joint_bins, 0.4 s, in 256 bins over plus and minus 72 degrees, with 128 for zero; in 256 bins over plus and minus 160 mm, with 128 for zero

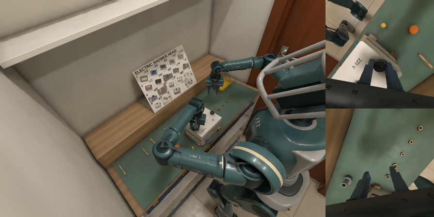R joints 90 44 -90 93 -90 89 98, 498 -214 144, 0 0 -100, -75 -66 0, 45. L joints 87 34 -89 113 -93 90 -163, 397 96 133, 0 0 -100, 88 47 0, 27. Torso joints 381. Base. Camera 48 534 936, 56 -38 -74, -66 -74 -13

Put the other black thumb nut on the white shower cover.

128 128 128 128 128 128 128 104 128 128 128 128 128 128 128 97 128 128 128 128
